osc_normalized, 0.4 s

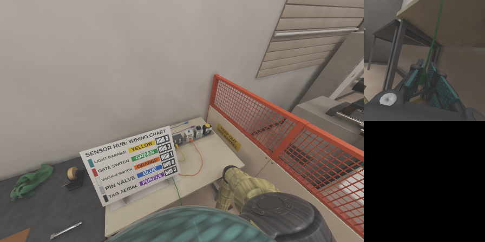R 314 -142 575, 67 71 22, 73 -68 -3, 14. Base. Camera 127 -36 1677, 69 -32 -65, -42 -91 0

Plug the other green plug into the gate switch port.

[-0.016, -0.028, 0.005, -0.005, 0.003, -0.014, 1.00, 0.000, 0.000, 0.000]
